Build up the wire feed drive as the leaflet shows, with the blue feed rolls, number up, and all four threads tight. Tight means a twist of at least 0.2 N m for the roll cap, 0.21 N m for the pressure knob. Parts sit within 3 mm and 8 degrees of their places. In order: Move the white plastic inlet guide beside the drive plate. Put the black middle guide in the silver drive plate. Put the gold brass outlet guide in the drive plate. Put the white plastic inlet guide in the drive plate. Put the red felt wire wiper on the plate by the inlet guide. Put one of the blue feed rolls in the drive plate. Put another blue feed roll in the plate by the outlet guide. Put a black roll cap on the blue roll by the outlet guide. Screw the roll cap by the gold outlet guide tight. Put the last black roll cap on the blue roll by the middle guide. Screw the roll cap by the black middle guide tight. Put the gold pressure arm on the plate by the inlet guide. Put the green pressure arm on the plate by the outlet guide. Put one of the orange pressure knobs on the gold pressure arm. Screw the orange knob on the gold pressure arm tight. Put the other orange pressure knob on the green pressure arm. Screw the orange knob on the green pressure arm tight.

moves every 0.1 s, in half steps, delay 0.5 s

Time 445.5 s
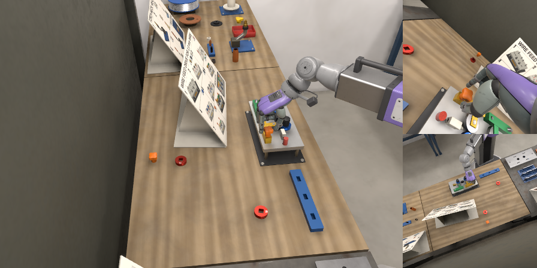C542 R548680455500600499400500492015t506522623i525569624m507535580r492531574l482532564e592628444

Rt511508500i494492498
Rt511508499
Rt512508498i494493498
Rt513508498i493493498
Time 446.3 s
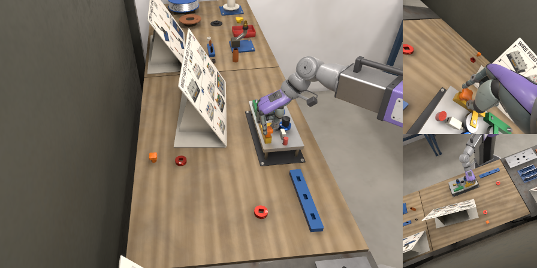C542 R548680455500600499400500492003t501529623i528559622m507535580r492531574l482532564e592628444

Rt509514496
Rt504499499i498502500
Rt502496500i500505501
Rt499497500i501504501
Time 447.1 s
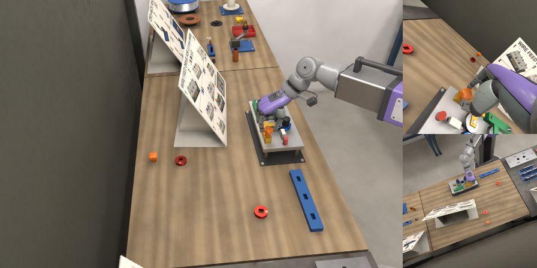C542 R548680455500600499400500492014t516522622i516568623m507535580r492531574l482532564e592628444

Rt497509500i503492499
Rt505511499i496489498
Rt509512498i493488497
Rt511509499i494492498
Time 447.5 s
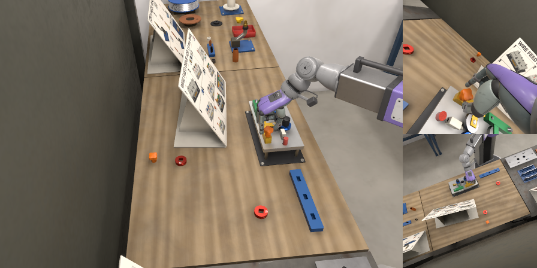C542 R548680455500600499400500492012t503524623i529567623m507535580r492531574l482532564e592628444

hold
Rt511508499i494493498
Rt512508498i493493498
Rt513509497i492492497
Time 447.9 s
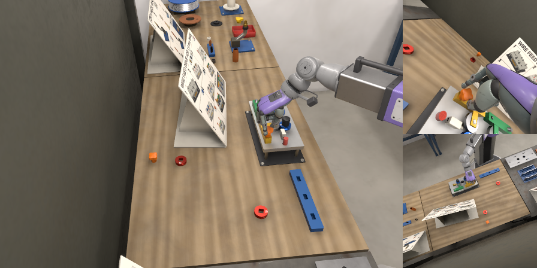C542 R548680455500600499400500492001t500531623i531558622m507535580r492531574l482532564e592628444

Rt514510497i493492497
Rt513511496i493491497
Rt512512496
Rt510513496i496488497
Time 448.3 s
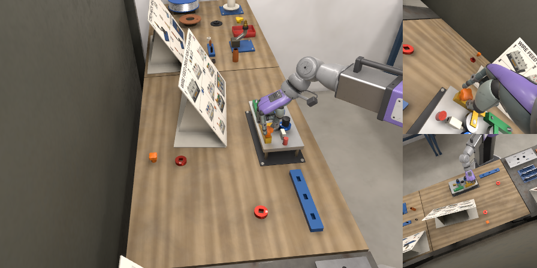C542 R548680455500600499400500492004t502529623i527561623m507535580r492531574l482532564e592628444

Rt504500499i497501500
Rt502497500i498504501
Rt501497500i500504501
Rt496498500i504503501
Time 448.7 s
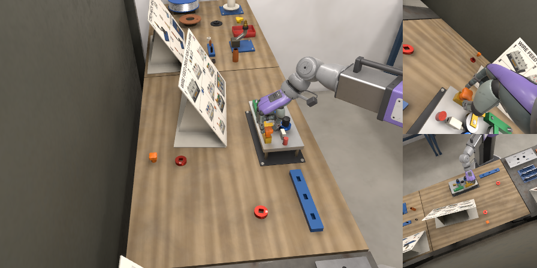C542 R548680455500600499400500491011t512524623i518565623m507535580r492531574l482532564e592629444

Rt489501500i511499501
Rt484505500i515495500
Rt485508500i513493499
Rt493509500i506492499
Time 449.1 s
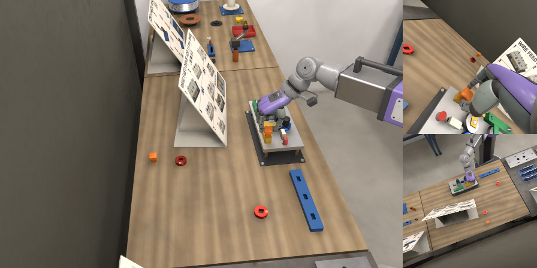C542 R548680455500600499400500492015t516522623i515569623m507535580r492531574l482532564e592628444

Rt502511499i498490498
Rt509512498i494488497
Rt512509499i494490498
hold
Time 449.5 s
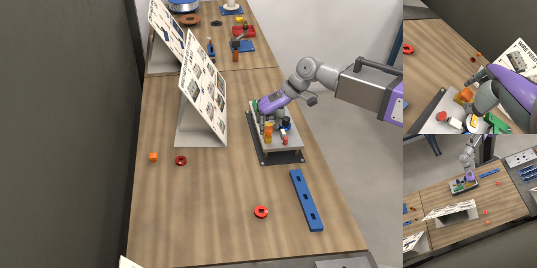C542 R548680455500600499400500492010t500525623i531566623m507535580r492531574l482532564e592628444

Rt511508499i494493498
Rt512508498i493493498
Rt513508498i493493498
Rt514509497i493492497
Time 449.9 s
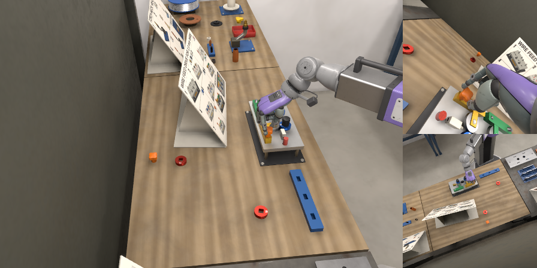C542 R548680455500600499400500492001t500531623i531558622m507535580r492531574l482532564e592628444

Rt514510497i493491497
Rt513512496i493490497
Rt511513496
Rt506500499i496501500
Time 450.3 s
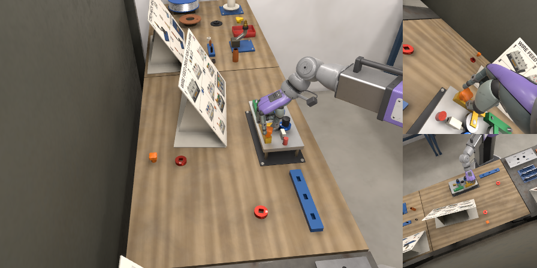C542 R548680455500600499400500491005t503528623i526562623m507535580r492531574l482532564e592628444

Rt504498499i499503500
Rt502496500i499505501
Rt499497500i502503501
Rt492499500i508501501
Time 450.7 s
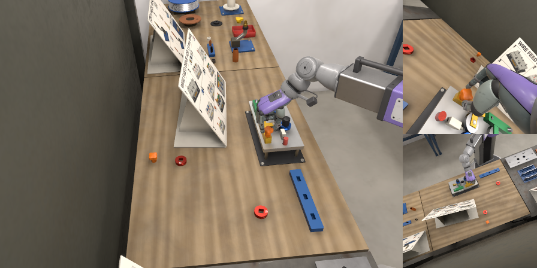C542 R547680455500600499400500491010t512525623i517565623m507535580r492531574l482532564e592628444

Rt486504500i514496500
Rt484508500i515493499
Rt490509500i509492499
Rt499510500i501491499
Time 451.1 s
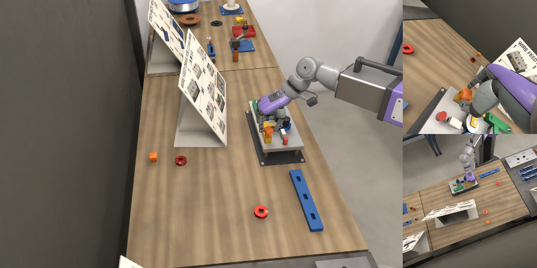C542 R548680455500600499400500492016t515521623i516570623m507535580r492531574l482532564e592628444

Rt507511499i495489498
Rt510513498i493488497
Rt510509499i494492498
Rt511508499
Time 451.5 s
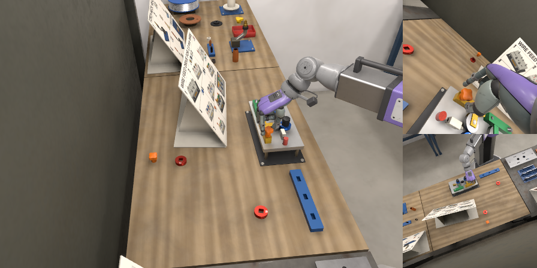C542 R548680455500600499400500492007t498527623i533564623m507535580r492531574l482532564e592628444

Rt512508498i494493498
Rt512509498i493493498
Rt513509497i493493497
Rt513510497i493492497
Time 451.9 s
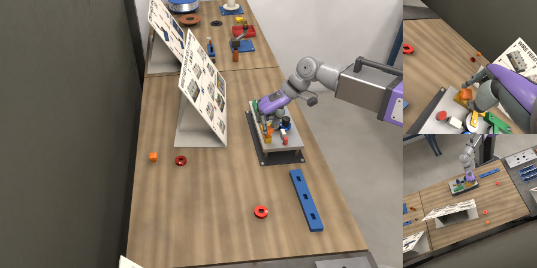C542 R548680455500600499400500492001t500531623i530558622m507535580r492531574l482532564e592628444

Rt513511496i494491497
Rt512512497i495490498
Ri496489497
Rt504499500i497502500
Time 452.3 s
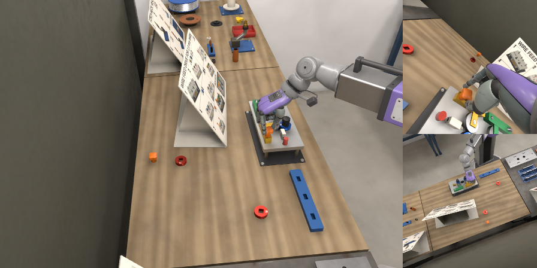C542 R548680455500600499400500491007t505527623i525562623m507535580r492531574l482532564e592628444

Rt502496499i499505500
Rt500496499
Rt495498500i505502501
Rt488502500i512499501
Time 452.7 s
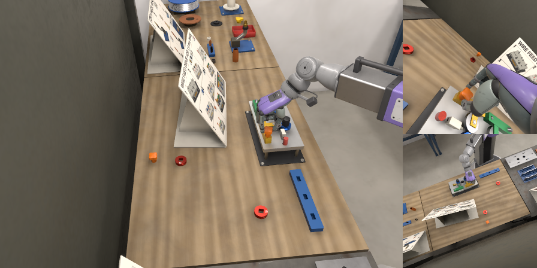C542 R548680455500600499400500491010t514525623i517565623m507535580r492531574l482532564e592628444

Rt484507500i516494500
Rt486508500i512493499
Rt495509500i504492499
Rt504511499i497490498
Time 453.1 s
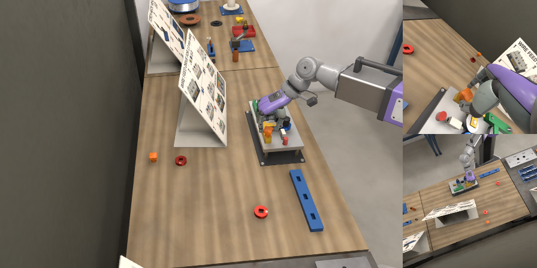C542 R548680455500600499400500492017t514521622i517570623m507535580r492531574l482532564e592628444

Rt509513498i493487497
Rt511509500i494491498
Rt511508499
Rt511508499i494493498
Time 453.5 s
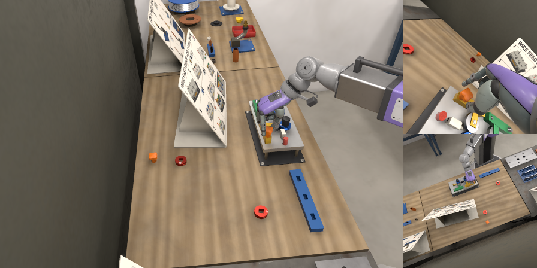C542 R548680455500600499400500492005t497529623i533563623m507535580r492531574l482532564e592628444

Rt512508498i493493498
R501500498t513509498i493493498
Rt514510497i493492497
Rt514511496i494491497
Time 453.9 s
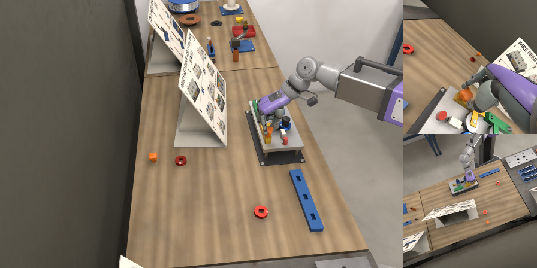C542 R548680455500600499400500492002t500530623i530559622m507535580r492531574l482532564e592628444

Rt513512496i494490497
Rt511513496
Rt505500500i496501500
Rt503497499i498504500
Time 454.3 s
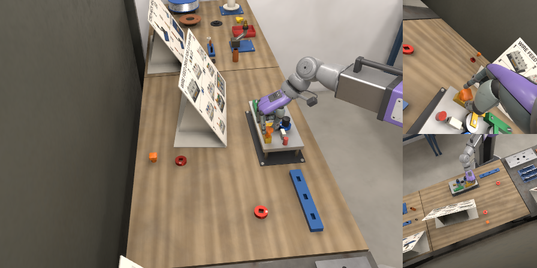C542 R548680455500600499400500492007t506526623i524563623m507535580r492531574l482532564e592628444

Rt502496499i499505500
Rt498497500i503503501
Rt491500500i510500500
Rt485505500i515495500
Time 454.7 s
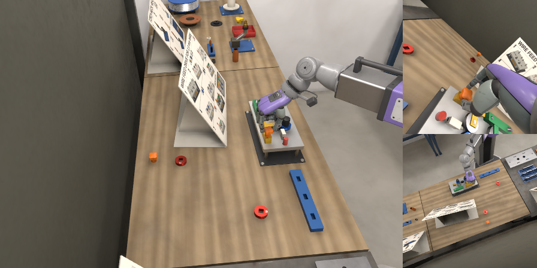C542 R548680455500600499400500491011t514524623i516566623m507535580r492531574l482532564e592629444

Rt485508500i514493499
Rt491509500i507492499
Rt501510500i500491498
Rt508512499i494488497
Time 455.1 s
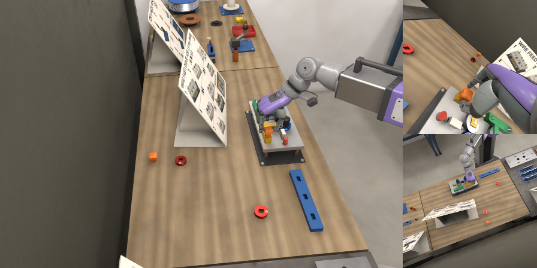C542 R548680455500600499400500492017t512521622i520570624m507535580r492531574l482532564e592629444

Rt510512498i493488497
Rt510508499i494492498
Rt511508499i494493498
Rt512508498i494493498
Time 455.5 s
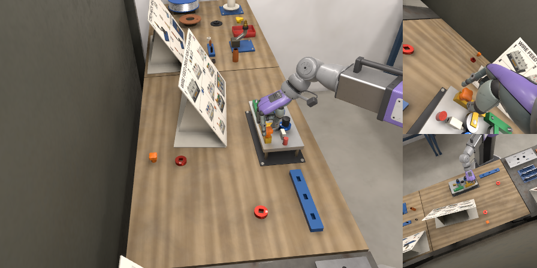C542 R548680455500600499400500492003t498530623i532560622m507535580r492531574l482532564e592629444

Rt512509498i493493498
Rt513509497i492492497
Rt513510497i492492497
Rt513512496i494490497
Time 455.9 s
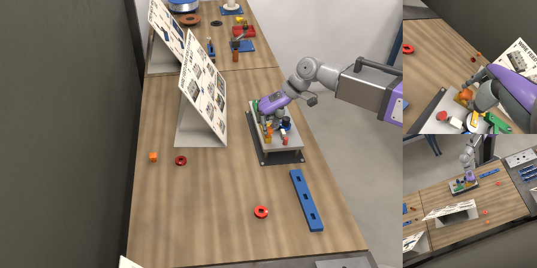C542 R548680455500600499400500492002t501530623i529559622m507535580r492531574l482532564e592629444

Rt511513496i496489497
Rt509514496i498489498
Rt503499499i497502500
Rt502496499i499505500
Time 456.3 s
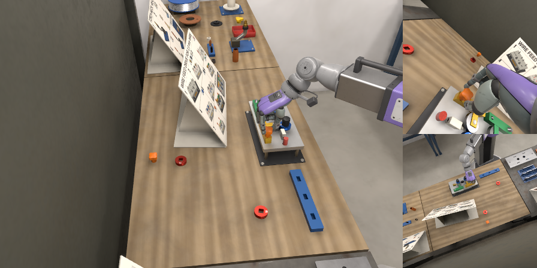C542 R548680455500600499400500491009t508525623i522564623m507535580r492531574l482532564e592629444

Rt500496500i501504501
Rt493499500i507502501
Rt486503500i513497500
Rt483507500i515493499
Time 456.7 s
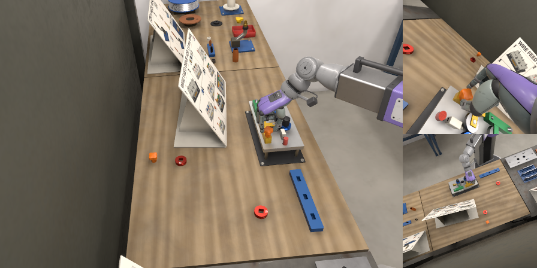C542 R548680455500600499400500492011t515524623i516566623m507535580r492531574l482532564e592629444

Rt489509500i510493499
Rt498509500i503492499
Rt506511499i496489498
Rt509512498i493488497
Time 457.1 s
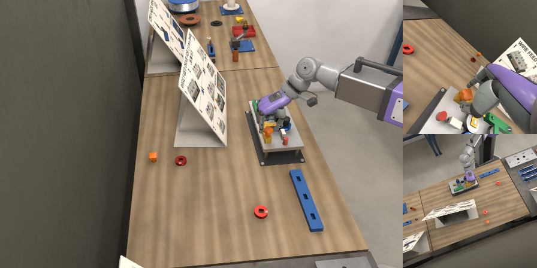C542 R548680455500600499400500492015t509522622i523569624m507535580r492531574l482532564e592629444

Rt510509499
Rt510508499i494492498
Rt511508499
Rt512508498i493493498
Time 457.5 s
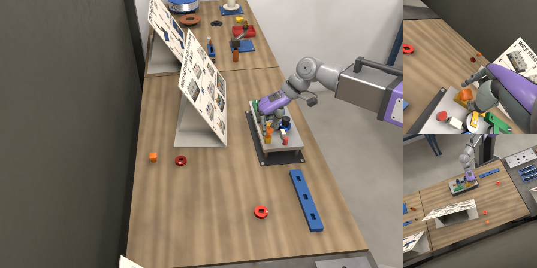C542 R548680455500600499400500492001t499530623i532559622m507535580r492531574l482532564e592629444

Rt513509498i492493498
Rt514509497i492492497
Rt514511496i493491497
R500500500t512512496i494489497
Rt510513496i496489497
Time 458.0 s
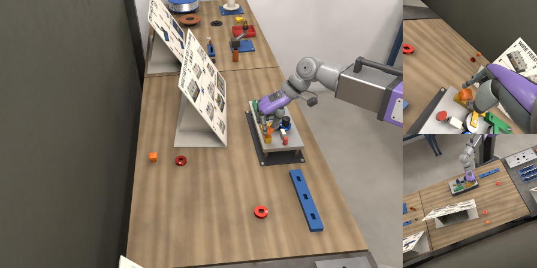C542 R548680455500600499400500492003t501529623i529559622m507535580r492531574l482532564e592629444

Rt504500500i497501500
Rt502497499i499504500
Rt500496500i500505501
Rt496498500i504503501
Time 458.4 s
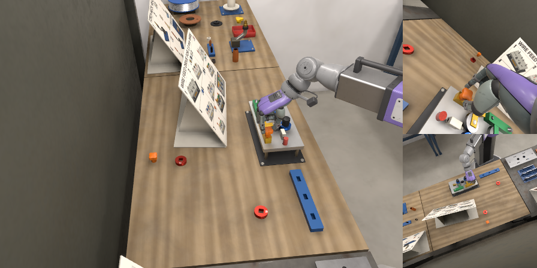C542 R548680455500600499400500491010t511525623i520565623m507535580r492531574l482532564e592629444

Rt489501500i511499501
Rt484506500i515494500
Rt485508500i513492499
Rt493509500i506492499
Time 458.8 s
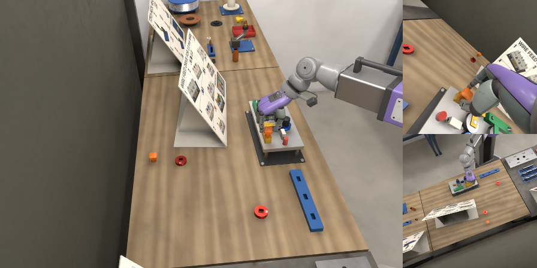C542 R548680455500600499400500491014t516522623i515568623m507535580r492531574l482532564e592629444

Rt502510499i498490498
Rt509512498i494488497
Rt511509499i493491498
hold
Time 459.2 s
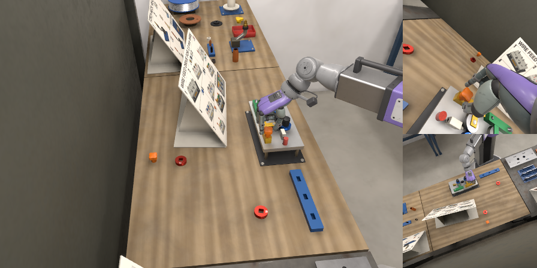C542 R548680455500600499400500492011t502524623i529567623m507535580r492531574l482532564e592629444

Rt511508499
Rt512508498i494493498
Rt513508498i493493498
Rt514509497i492493497
